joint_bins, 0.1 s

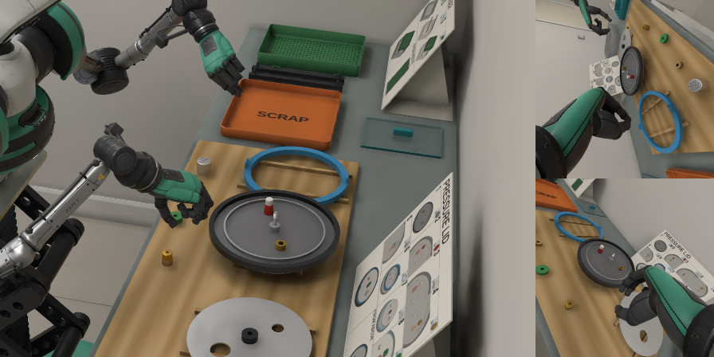R joints 40 54 -19 128 67 -79 19, 457 -161 185, 7 14 -99, 85 52 13, 25, tips 15 27 124, 23 67 125, 6 67 125, -11 40 66, -22 39 59. L joints 17 48 19 127 78 -86 -64, 461 297 216, 63 13 -77, -20 98 0, 0, tips 12 -41 123, 17 -49 125, 7 -45 63, -10 -43 56, -22 -42 51. Torso joints 255. Base. Camera 781 -1453 1149, -11 83 -55, 98 17 6

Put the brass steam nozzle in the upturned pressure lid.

129 122 116 127 128 128 112 72 128 128 128 128 128 128 128 128 128 129 128 128 128 128 128 128 128 128 128 128 128 128 0 128 128 128 128 128 128 128 128 128 128 128 128 128 128 128 128 128 128 128
